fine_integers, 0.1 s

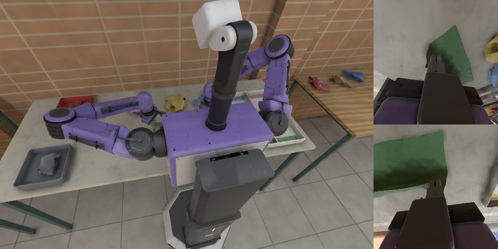R 374 -115 903, -1 0 -100, -2 -100 0, 2. L 385 205 904, 11 -11 -99, 72 -67 16, 3. Base. Camera -283 189 1667, 63 -17 -76, -23 -97 3
37370,-11465,90299,-31375,328,85,243,38507,20456,90398,27452,11911,827,272,0,0,0

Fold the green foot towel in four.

39915,-11780,89973,-31367,347,61,176,40646,20683,89984,26520,11226,1435,448,-14,1,6
